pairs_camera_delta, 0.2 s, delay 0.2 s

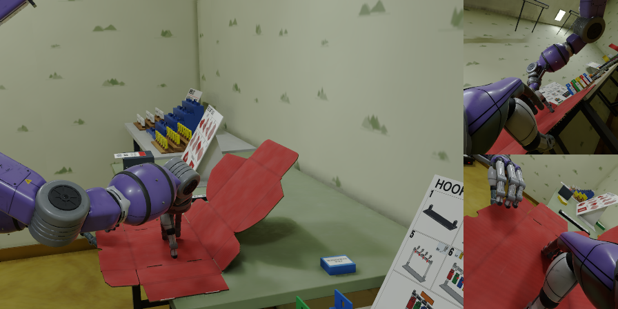R -148 217 1337, 3 97 24, -26 -22 94, 96, tips 16 -10 123, 21 106 124, 4 107 125, -13 107 122. L -322 201 1379, 68 68 -28, -51 71 49, 48, tips 16 -14 124, 21 -78 125, 4 -77 125, -13 -78 122. Base. Camera 1305, -3 -98 -21

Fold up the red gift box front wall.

R: position x=+0 y=+12 z=+1 rotation rx=-2.1 ry=+0.4 rz=+0.2 thumb thumb_x=+0 thumb_y=+2 thumb_z=+0 index index_x=+0 index_y=+0 index_z=+0 middle middle_x=-2 middle_y=+1 middle_z=+1 ring ring_x=+0 ring_y=+0 ring_z=+0 | L: position x=+39 y=-49 z=+0 rotation rx=+3.2 ry=-10.2 rz=+4.4 grip=-9 thumb thumb_x=-2 thumb_y=-3 thumb_z=+0 index index_x=+0 index_y=+0 index_z=+0 middle middle_x=+0 middle_y=+0 middle_z=+0 ring ring_x=+0 ring_y=+0 ring_z=+0
